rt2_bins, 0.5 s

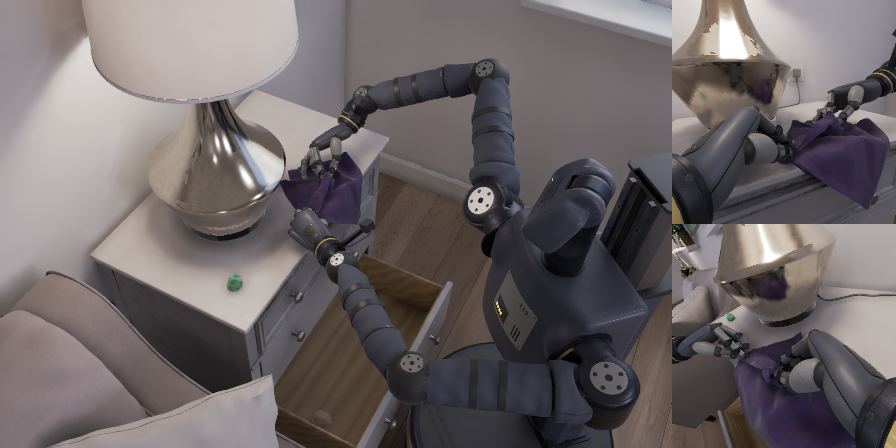R 355 -535 772, 20 76 -61, 97 -26 0, 0, tips 18 43 123, 26 52 126, 6 45 124, -12 97 121, -27 105 102. L 420 -429 759, -20 -75 -63, -60 60 -52, 0, tips 14 -42 126, 25 -48 125, 6 -52 127, -10 -43 56, -22 -42 51. Camera 692 661 2007, -19 -63 -75, -96 28 1

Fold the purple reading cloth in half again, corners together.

0 128 128 125 128 128 128 255 128 128 128 128 128 128 128 128 128 128 128 128 128 128 128 128 128 128 128 128 128 255 128 128 128 128 128 128 128 128 128 128 128 128 128 128 128
